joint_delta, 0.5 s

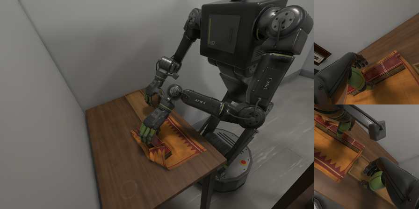R joints 18 25 -38 124 8 -92 41, 418 -115 64, 0 0 -100, 100 8 0, 20, tips 15 29 124, 21 65 125, 4 64 125, -13 65 121, -27 67 109. L joints 27 10 -46 98 -16 -80 57, 539 65 49, 25 5 -97, -95 -18 -26, 60, tips 15 -9 124, 21 -84 125, 4 -84 125, -13 -85 122, -28 -87 109. Torso joints 448. Base. Camera 652 504 549, -29 -75 -60, -88 45 -14

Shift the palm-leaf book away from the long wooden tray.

R500500500500500500500499t500500500i500499499m500499501r500500500l500500500 L488499496476487529515499t500499500i500500500m500500500r500500500
